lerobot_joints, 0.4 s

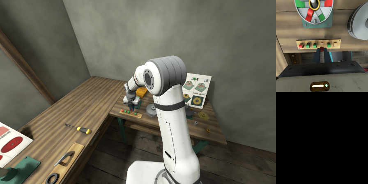R joints -28 26 109 0 45 38, 500 238 75, 0 0 -100, -17 -99 0, 12. Torso joints 380. Base. Camera 9 156 662, 77 5 -63, 7 -100 0
{"j1.pos": -28.5, "j2.pos": 26.2, "j3.pos": 108.6, "j4.pos": -0.2, "j5.pos": 44.9, "j6.pos": 38.1, "grip.pos": 11, "t1.pos": 380.0, "forward.pos": 0.0, "left.pos": 0.0, "turn_left.pos": 0.0}

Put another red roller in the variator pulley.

{"j1.pos": -26.2, "j2.pos": 26.4, "j3.pos": 98.6, "j4.pos": 0.0, "j5.pos": 54.7, "j6.pos": 23.9, "grip.pos": 0, "t1.pos": 380.0, "forward.pos": 0.1, "left.pos": 0.0, "turn_left.pos": 0.0}
